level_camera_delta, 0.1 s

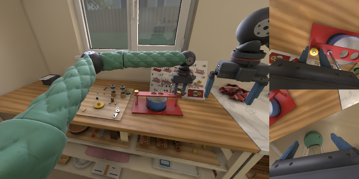R 319 201 313, 0 100 0, 93 0 -37, 110. L 280 339 585, 0 100 0, -99 0 11, 34. Base. Camera 462, 0 48 88, 100 0 0

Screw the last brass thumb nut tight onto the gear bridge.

R500500500 L500500500500451500500
